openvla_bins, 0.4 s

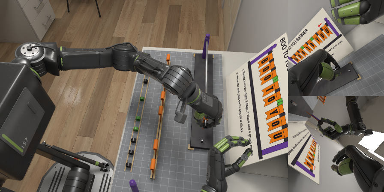R 264 137 626, 90 -43 9, -43 -84 32, 6, tips 15 36 124, 21 58 125, 4 58 125, -13 58 122, -28 60 109. L 205 94 790, 7 58 81, -98 -9 16, 5, tips 15 -33 124, 16 -61 125, 7 -45 63, -10 -43 56, -22 -42 51. Base. Camera 844, -7 -58 -81

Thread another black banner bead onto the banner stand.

128 128 128 128 128 128 17 128 128 128 128 128 128 128 128 128 128 128 128 128 128 128 129 118 134 128 128 128 0 128 127 127 128 128 128 128 128 128 128 128 128 128 128 128 128 128 128
